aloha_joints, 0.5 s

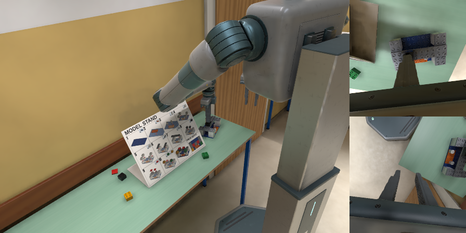R joints 48 48 -81 137 54 -94 141, 362 -201 208, 0 0 -100, 83 56 0, 39. L joints 47 14 -81 91 -131 88 109, 503 -6 95, 0 0 -100, 56 -83 0, 0. Torso joints 915. Base. Camera -449 701 853, 76 -39 -52, -49 -87 -8
[0.829, 0.241, -1.413, 1.588, -2.291, 1.541, 1.895, 0.00, 0.831, 0.831, -1.415, 2.385, 0.938, -1.642, 2.466, 0.31, 0.915, 0.000, 0.000, 0.000]

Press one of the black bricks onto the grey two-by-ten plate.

[0.820, 0.232, -1.418, 1.555, -2.299, 1.520, 1.880, 0.00, 0.832, 0.831, -1.414, 2.379, 0.942, -1.639, 2.461, 0.30, 0.915, 0.000, 0.000, 0.000]
